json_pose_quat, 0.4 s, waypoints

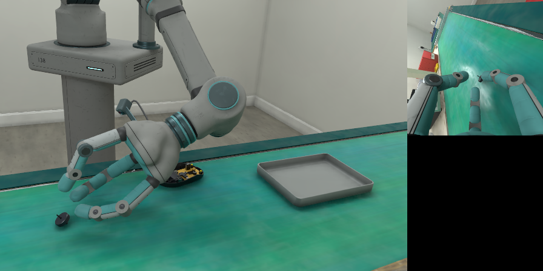R 630 417 49, 63 -61 -47, -34 33 -88, 33, tips 0 -26 179, 23 13 179, -23 13 179. Camera 1062 753 388, -88 -28 -39, -33 94 8
{"arm": {"position": [0.630, 0.417, 0.049], "rotation": [0.200, -0.336, 0.789, -0.473], "gripper": 0.033, "thumb": [0.000, -0.026, 0.179], "index": [0.023, 0.013, 0.179], "middle": [-0.023, 0.013, 0.179]}}

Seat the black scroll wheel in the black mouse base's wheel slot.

{"arm": {"position": [0.637, 0.413, 0.042], "rotation": [0.202, -0.335, 0.788, -0.476]}}
